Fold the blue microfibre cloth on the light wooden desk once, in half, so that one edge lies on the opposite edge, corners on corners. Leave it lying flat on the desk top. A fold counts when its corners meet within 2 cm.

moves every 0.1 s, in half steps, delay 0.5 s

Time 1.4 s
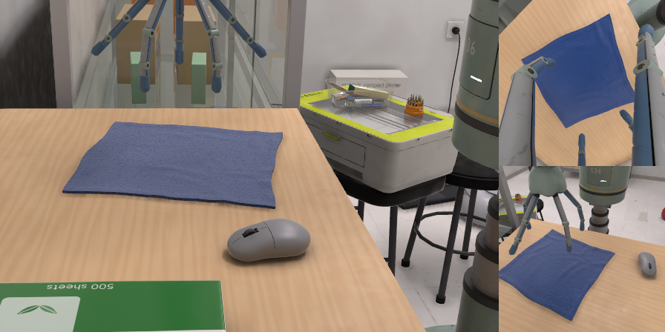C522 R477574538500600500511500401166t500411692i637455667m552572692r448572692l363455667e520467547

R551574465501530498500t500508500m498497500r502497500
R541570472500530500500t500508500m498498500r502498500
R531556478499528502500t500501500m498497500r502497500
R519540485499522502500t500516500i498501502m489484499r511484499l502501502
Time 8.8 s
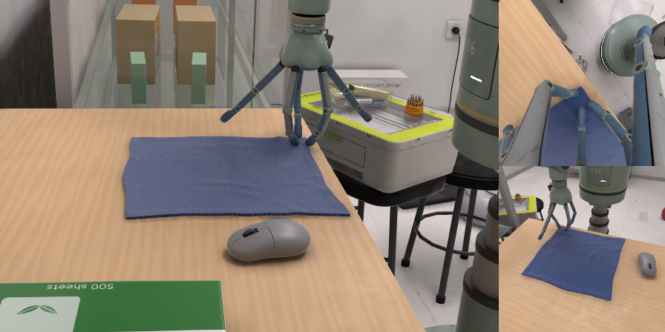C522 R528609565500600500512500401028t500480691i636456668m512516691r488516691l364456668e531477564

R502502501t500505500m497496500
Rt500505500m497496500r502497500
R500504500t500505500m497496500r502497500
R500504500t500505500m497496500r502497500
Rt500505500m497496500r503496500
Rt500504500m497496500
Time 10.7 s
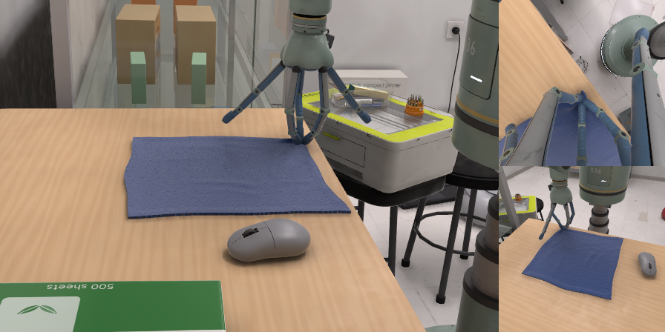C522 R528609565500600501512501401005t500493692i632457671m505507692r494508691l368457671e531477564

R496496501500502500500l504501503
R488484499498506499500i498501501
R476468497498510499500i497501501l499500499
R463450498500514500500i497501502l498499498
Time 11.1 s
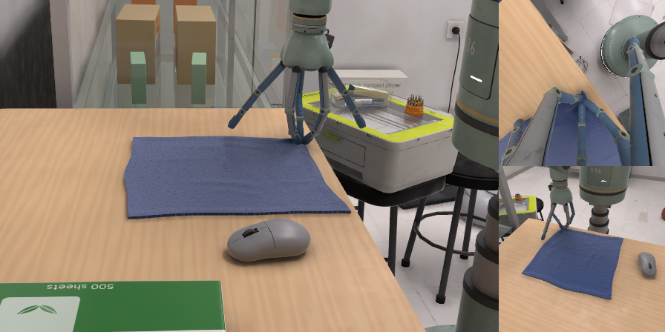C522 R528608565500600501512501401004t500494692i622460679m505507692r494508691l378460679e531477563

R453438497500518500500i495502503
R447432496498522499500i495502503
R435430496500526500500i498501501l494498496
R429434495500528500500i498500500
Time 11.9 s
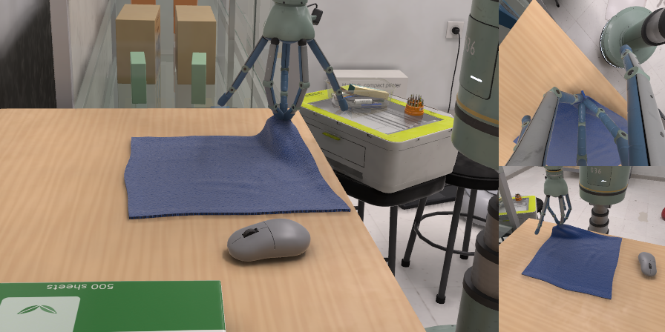C522 R518595564500600500498500400003t500494692i611464686m505507692r495507691l387463686e531465561

R408520493498532501500
R413540492498532501500
R419554494499530502500
R427564494499528502500
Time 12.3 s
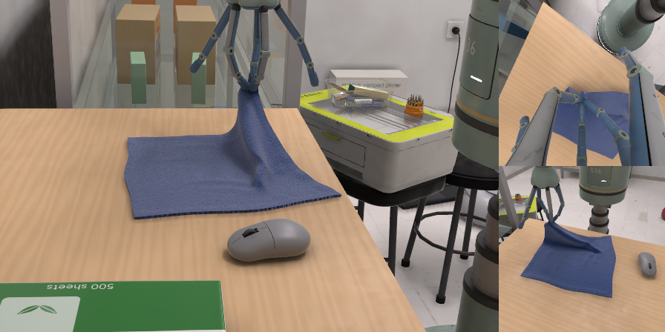C522 R502582563500600500476500403003t500494692i608465687m505507692r495507691l385463684e529459558

R435566494499524504500
R447564497500518506500
R459556497500512508500e489570487
R469544498501506511500e497538487
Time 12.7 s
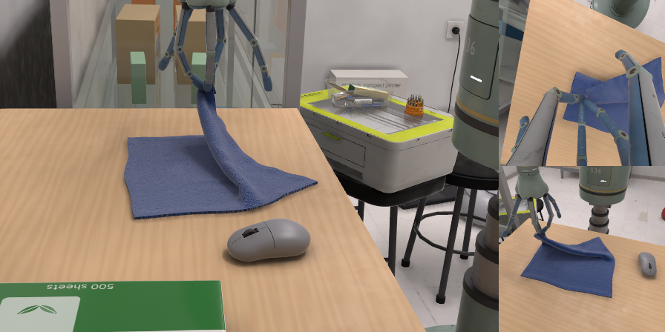C522 R483585561501600500454500411003t500494692i603467689m505507692r495507691l385463684e521471561

R482526497501504511500
R494512500
hold
R502502501
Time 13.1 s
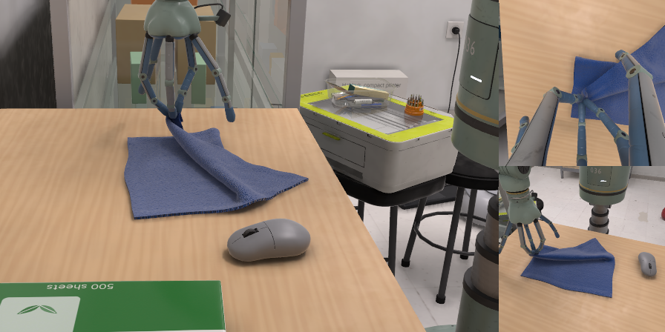C522 R469598560501600500439500420003t500494692i603467689m505507692r495507691l385463684e514494563

hold
Rl495498497
Rt500514494i504499498m493490495r506492496l494498496
Rt500501497i517495491m499499497r500500498l490497492
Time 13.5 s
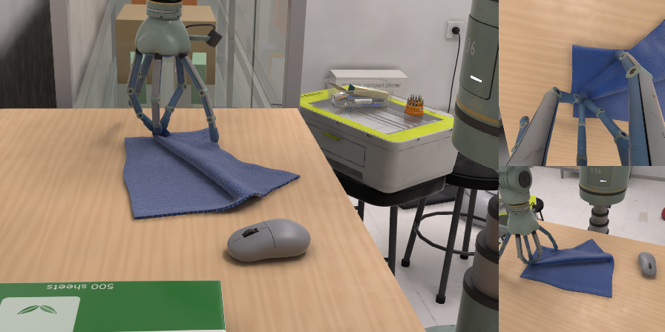C522 R464604559495600500437497423003t500494692i603467689m505507692r495507691l385463684e514500561

Rt500488499i527491484m506508499r494508500l485495488
Rt500485500i524492484m508511500r492511501l488496490
Rt500485501i517494487m508511501l489496490
Rt500494500i511496491l494498494
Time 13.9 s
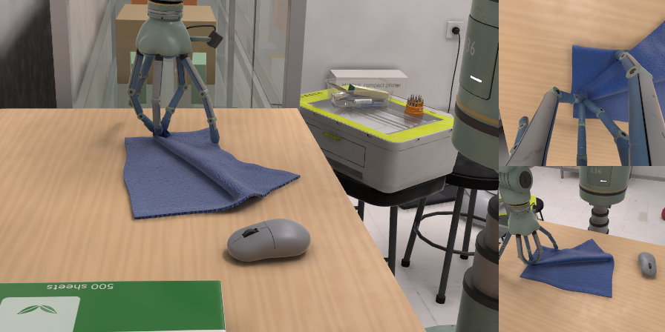C522 R465604559495600500437497423003t500494692i603467689m505507692r495507691l382462682e514499561

Rm501501500l494498494
hold
hold
hold
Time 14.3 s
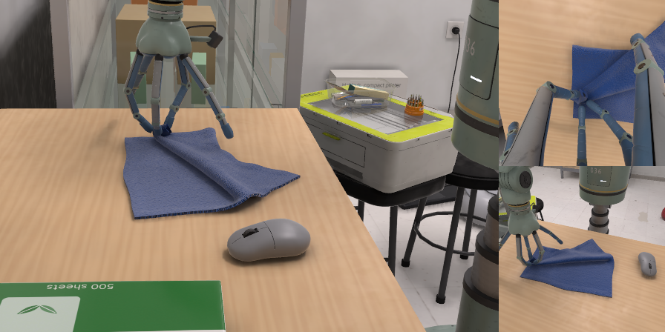C522 R464604559495600500437497423026t500481692i630458673m511515691r489515691l369457672e514499561

hold
hold
R498488501
R495470505501498502500
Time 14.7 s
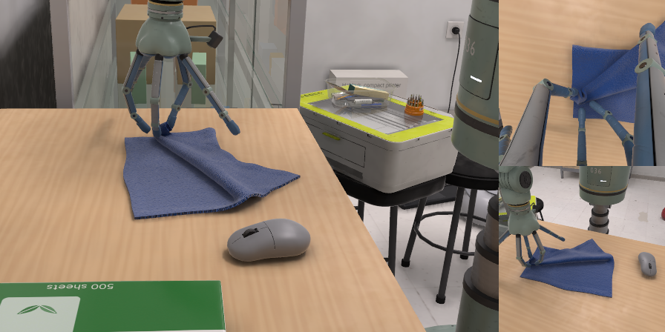C522 R464604559495600500437496423032t500477691i639455665m513518691r487518692l362455665e514499561

R502452501501504502500
R513442491500512500500
R526454480499522496500
R531468478498530493500
R534482474498534493500
R536488475498536493500
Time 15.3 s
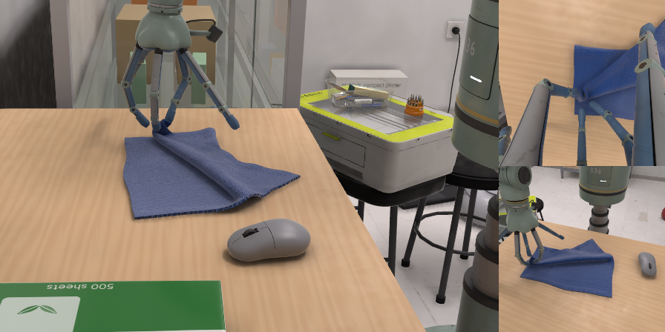C522 R464600560494600500437496422032t500477691i638455665m513518691r487518692l362455665e514496561

R539492472500536494500
R544494471499536496500
R547494465499534496500
R553496465499536498500
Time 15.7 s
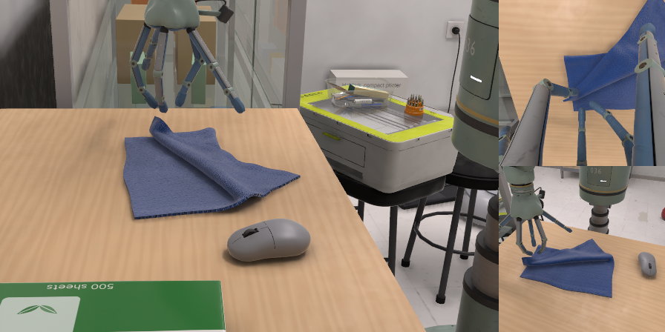C522 R469591556496600500424497435032t500477691i638455665m513518691r487518692l362455665e515483558

R552496463501536498500
R554498463501536498500
R553502465499536498500
R547500465498536499500
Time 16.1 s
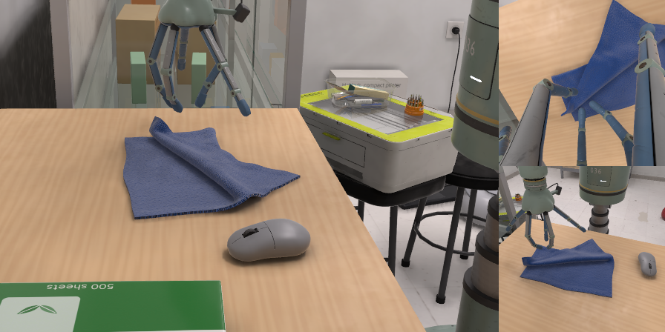C522 R479590550499600500409499457032t500477691i638455665m513518691r487518692l362455665e517476553

R550506468501536498500
R548510468501534498500
R547514467500534500500
R547518467500536500500
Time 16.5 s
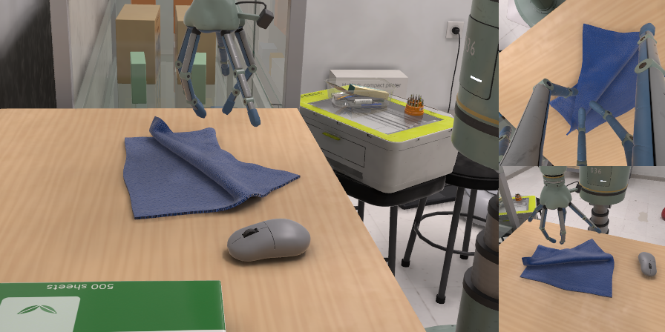C522 R490589542499600500401500483032t500477691i638455665m513518691r487518692l362455665e522470546

R548526468498536499500
R548534468498536499500
R548542470501534498500
R544544471501528498500
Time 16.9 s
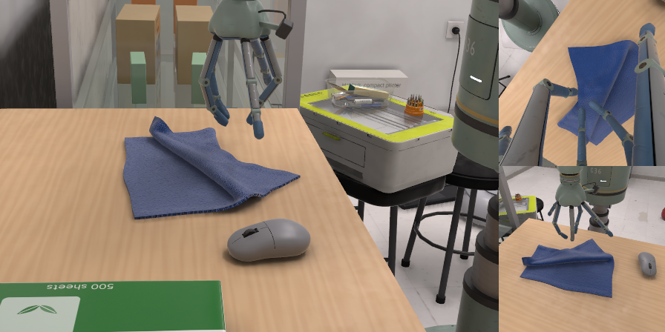C522 R500591535499600500400499509032t500477691i638455665m513518691r487518692l362455665e526466539

R534538476500522500500
R526528482498518501500
R518518488498510499500
R507508496500504500500
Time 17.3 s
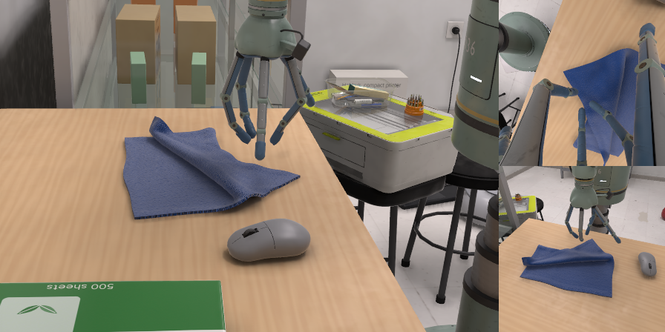C522 R511597529499600500407499536032t500477691i638455665m513518691r487518692l362455665e530468532

hold
hold
Rt500502500m499499500r501498500
R499504498t500504499i499500501m498497499r503496499l501500501
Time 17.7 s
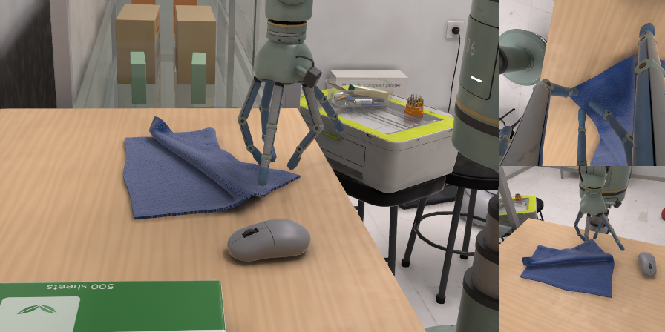C522 R517604524500600500413500550032t500477691i638455665m513518691r487518692l362455665e532475525

R497508495500502500500t500502500i499500500m499499500r501498500l499500500
R497512495t500504499i499500501m497497499r503496499l501500501
R499512498498502499500t500499501i502499498m500500501r499501500l499500500
R500512500
R500510500i502499498
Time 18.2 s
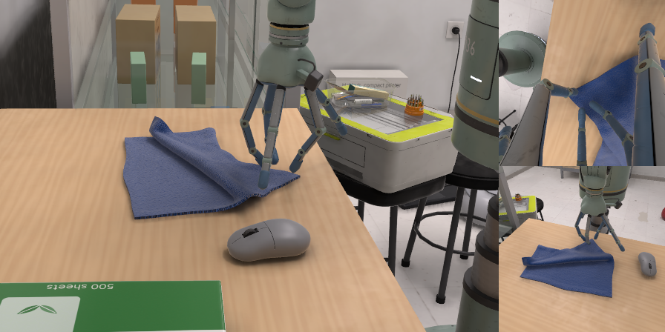C522 R518605524500600500414500550032t500478691i638455665m513518691r487518692l362455665e532475525

R498510499
R498510499
R498510499
R500500500m501501500
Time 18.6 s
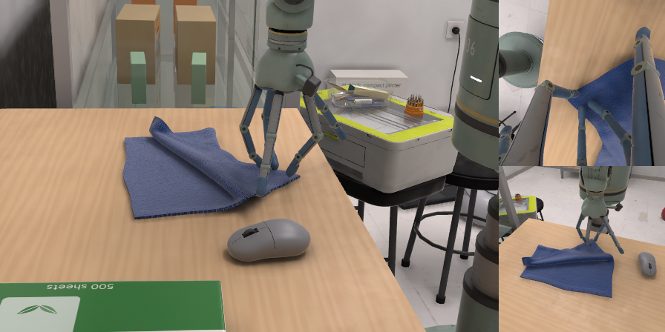C522 R517607523500600500414500551024t500482691i636456668m511515691r490514691l362455666e532477524

hold
Rm501502500
Rr499501501
hold
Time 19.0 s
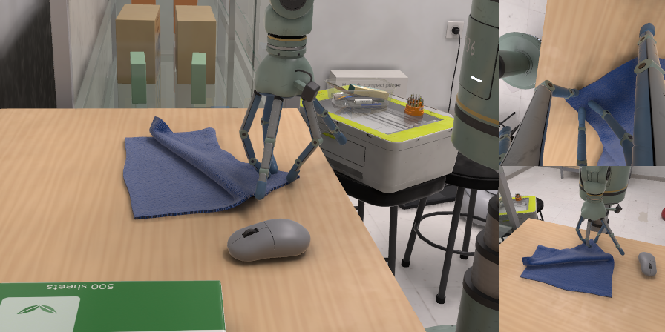C522 R517609523500600499414500552027t500480691i638455666m511515691r489516691l361455665e531479525

hold
Rt500504500m499498501r502498501
Rt500505500m498497500r503496500
R498502499t500505500
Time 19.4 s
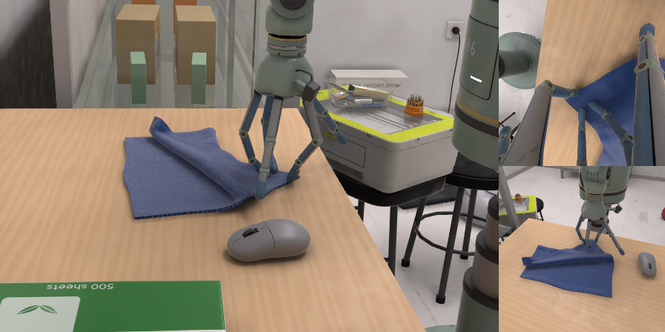C522 R517609523500600499414500552027t500480691i638455666m512516691r488516691l361455665e531479525

Rt500505500m497496500r503495500
Rt500505500r503496500
R500504500t500505500m497497500r503496500
Rt500505500m497496500r503496500
Rt500505500m497496500r503496500
R500502500t500505500m497496500r503496500
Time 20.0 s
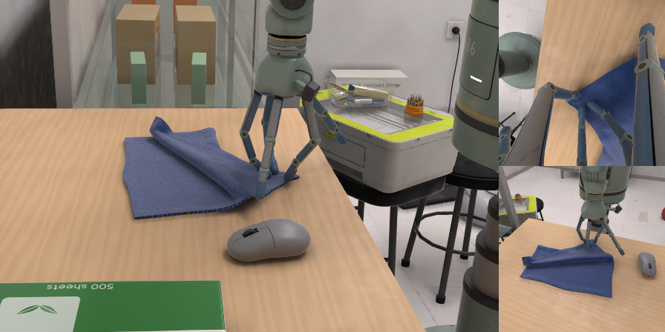C522 R517609523500600500414500552019t500485691i638455666m510514691r491513691l361455665e531479525

Rt500505500m496495500r503495500
Rt500506499m496494499r504495499
Rt500502499m495494499r501498499
Rm497496499
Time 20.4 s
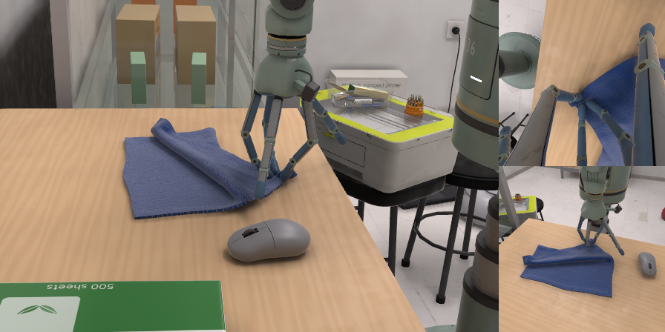C522 R517609523500600499414500552010t500491692i638455666m508511692r494509692l361455665e531479525

Rt500508497i499500501m495494497r505494497l502501502
Rt500514494i495502504m493490494r508490495l508502507
Rt500518492i490503509m490487493r510486493l509503508
Ri491503508l509503507
Ri491503507l509503507
Ri491503507l509503507
Ri493502505l509503507
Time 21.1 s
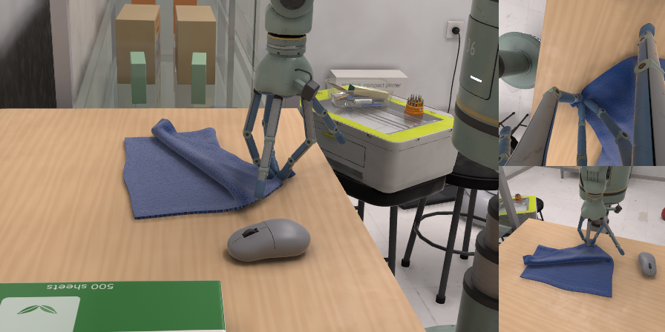C522 R517608523500600499414500552006t500493692i638455666m507509693r494508692l361455665e531479525

Ri490503506l510503506
R498498499i493502504l510503506
R490488497502498499500i493502504l509503505
R479474494502492499500i492502504l509503505
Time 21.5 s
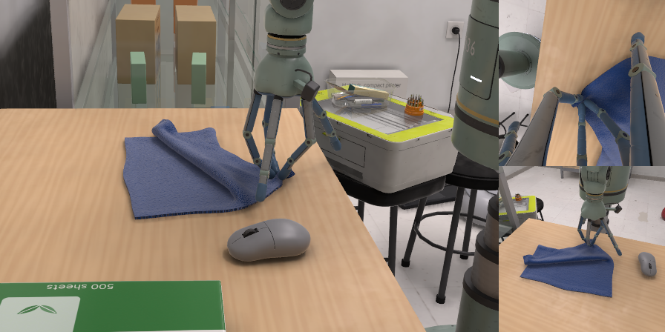C522 R517609523500600499414500552005t500494692i627459675m506508692r494508692l373459675e531479525

R463460492500486500500
R449452490500480500500i494502503l505502502
R433454485501474498500i494502503l504501501
R424460476501468498500l503501501
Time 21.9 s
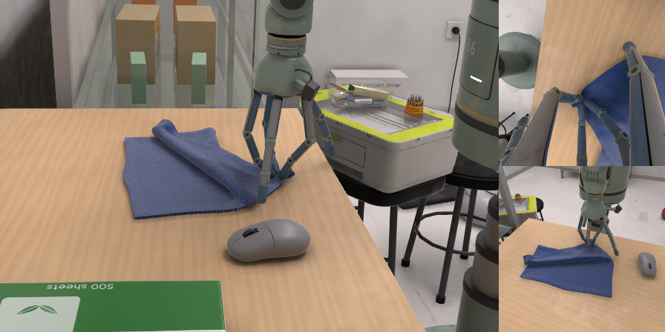C522 R517608523500600499414500551005t500494692i616462683m506508692r495508692l385463683e531479525

R421470470500468500500
R422480461498466499500
R427492450498466499500i499500500
R433508442498466499500
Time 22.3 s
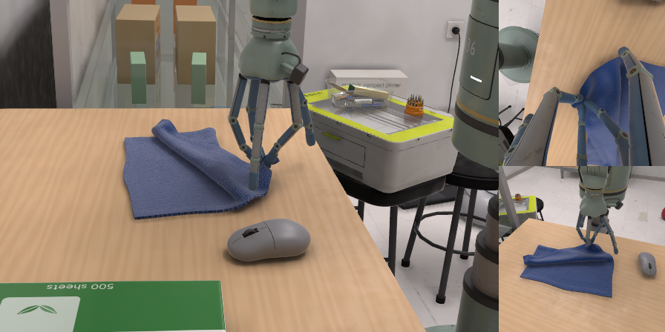C522 R510601521500600501410500543004t500494692i608465687m506508692r495507692l394466688e530474524

R442522432498468501500
R451532432497470503500
R461540439498476508500e497568451
R472542453497482510500e504552457
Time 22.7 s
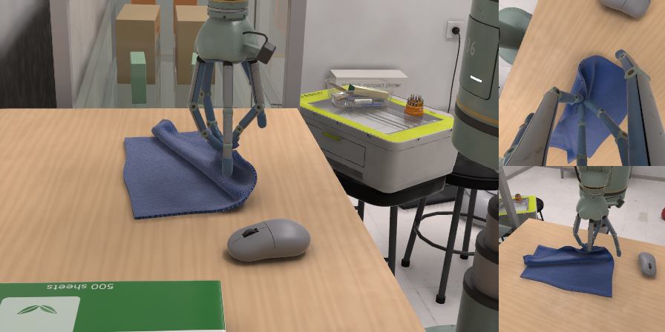C522 R493594515501600501402500521004t500494692i603466689m506508692r495507692l397467689e525475525

R483534464497490510500e507536475
R491526481496494507500
R496512486498498506500
hold
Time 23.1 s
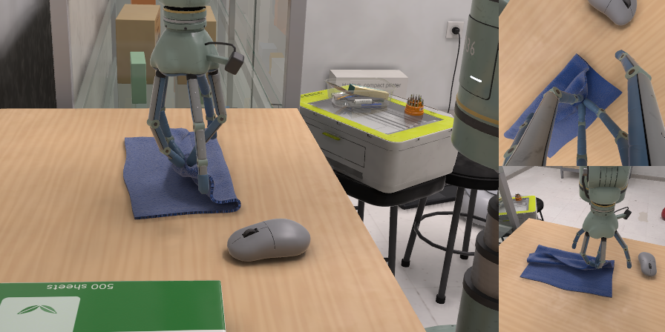C522 R481597502501600501400501497004t500494692i603467689m506508692r495507692l397467689e520492522

hold
hold
hold
Rr509487494
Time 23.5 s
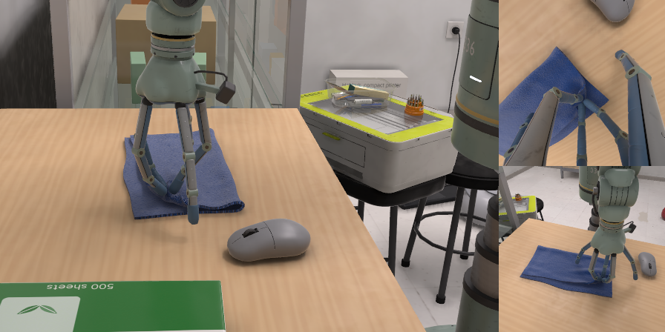C522 R476605494496600499401496488004t500494692i603467689m506508692r495507692l397467689e520502516

Rt500512494i505498497m494492495r507491495l495498497
Rt500499498i519494489m500500498r500500498l481494490
Rt500487499i526492484m506508499r494509499l469490481
Rt500484500i521493487m508510500r492511500l476492484
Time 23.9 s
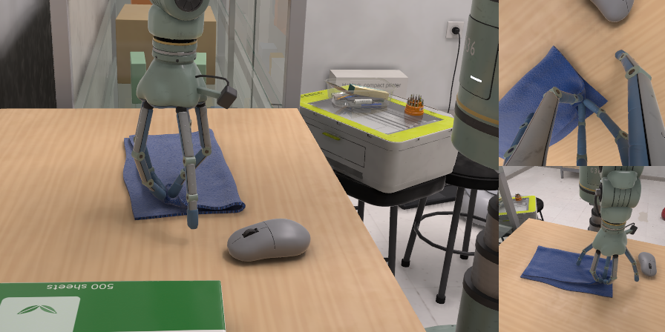C522 R476605493495600499401495488004t500494692i603467689m506508692r495507692l397467689e521502515

Rt500486501i515495489m507510501r493510501l485495488
Rt500495501i511496491m503504501
Rt500499500r499501500l495498495
Rl496499496
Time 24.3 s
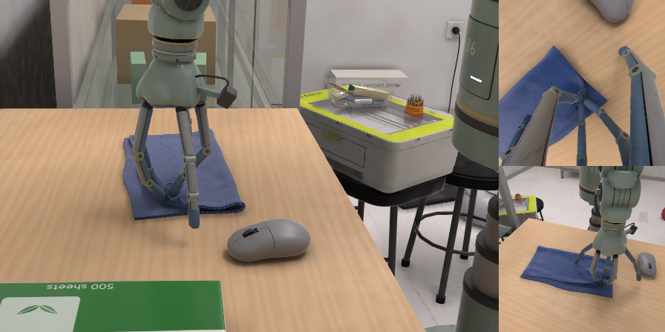C522 R475605493495600499401495488006t500493691i614463683m506508691r494508691l385463683e521502516

hold
hold
hold
hold
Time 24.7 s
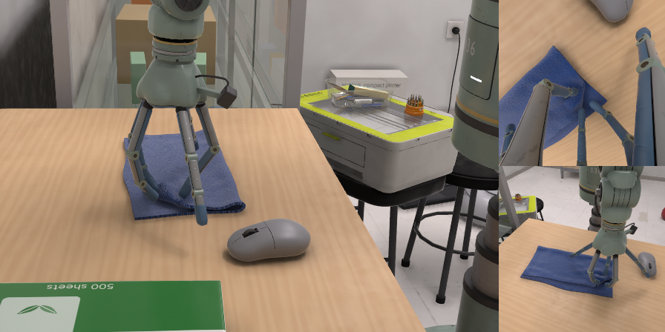C522 R475605493495600499401495488033t500477692i636456668m513518691r487518691l365456668e521502516

R494498498497498503500
R485494496496498507500
R477496492495500509500
R473502484494500513500
R469504477494500515500
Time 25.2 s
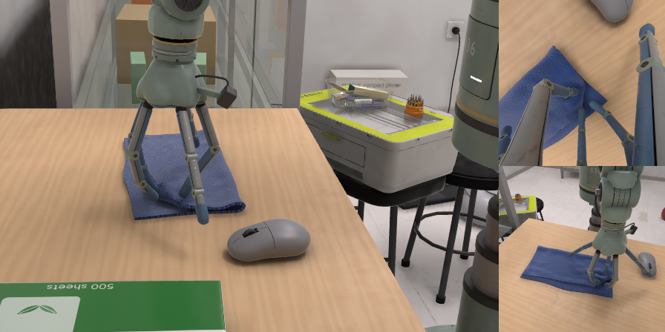C522 R475605493495600499401495488032t500478691i638455666m513518692r487518691l362455666e521502516

R470502473494500515500
R469502470493500517500
R469498470491500516500
R475486476494500513500
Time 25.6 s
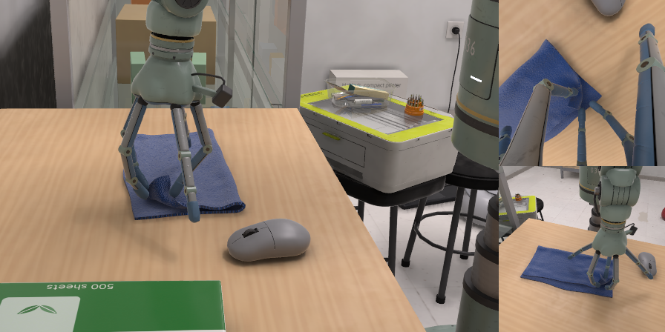C522 R471604492490599496401489488032t500478691i638455666m513518692r487518691l362455666e520501516

R480468484495500511500
R488442492
R499424504
R517414515504500493500
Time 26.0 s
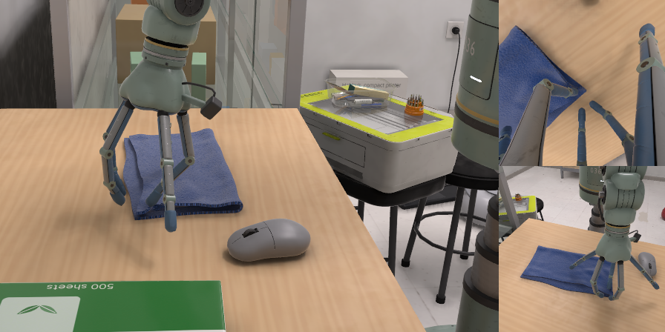C522 R464604485478597491403478489032t500477691i638455666m513518692r487518691l362455666e521503515

R541416530507500483500
R554430538509500476500
R554442538511500474500
R542462528511500476500
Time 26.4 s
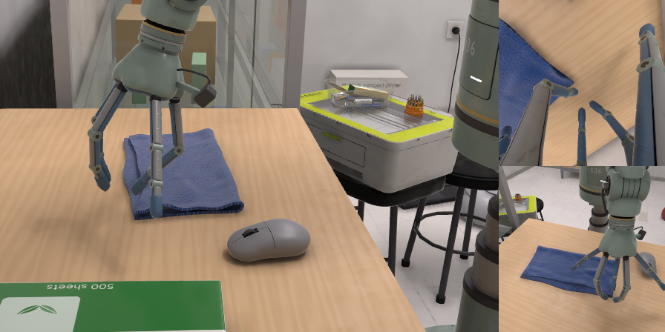C522 R460596483472595488405471489032t500477691i638455666m513518692r487518691l362455666e522497514

R529474521507498481500
R517488513504498487500
hold
hold
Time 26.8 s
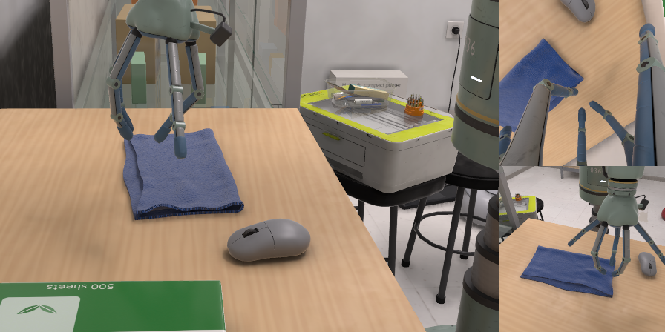C522 R469580489483598493402482488032t500477691i638455666m513518692r487518691l362455666e523477516

hold
hold
hold
hold
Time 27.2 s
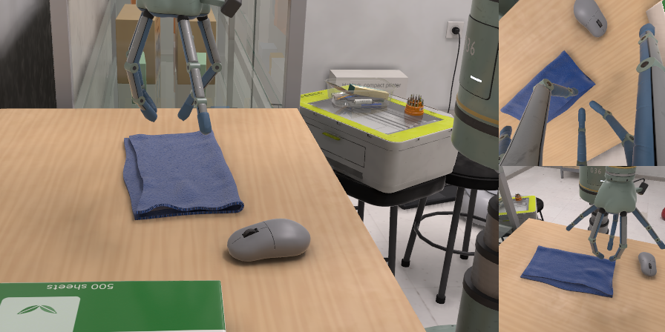C522 R475575494494600497401493487032t500477691i638455666m513518692r487518691l362455666e522473517

hold
hold
hold
hold
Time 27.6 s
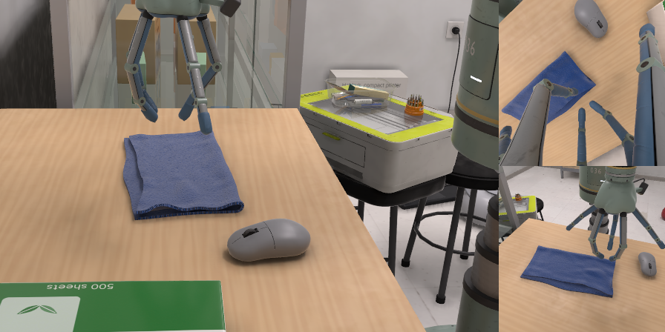C522 R475575494494600497401494487032t500477691i638455666m513518692r487518691l362455666e522474517

hold
hold
hold
hold
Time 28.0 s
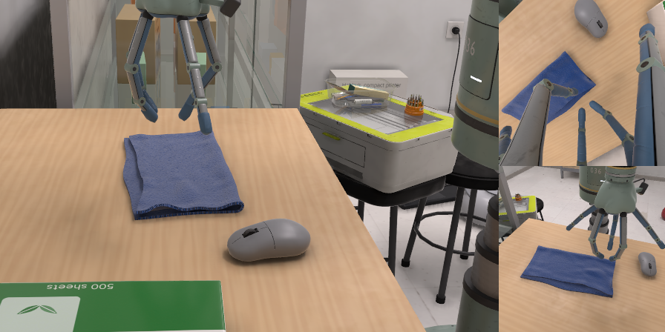C522 R476575494494600497401494487032t500477691i638455666m513518692r487518691l362455666e522474517

hold
hold
hold
hold
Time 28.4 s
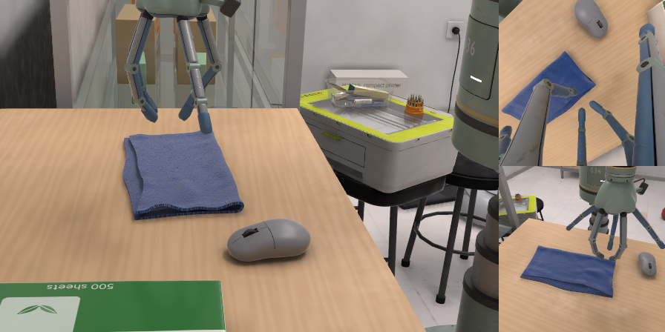C522 R476575494494600497401494487032t500477691i638455666m513518692r487518691l362455666e522474517

done
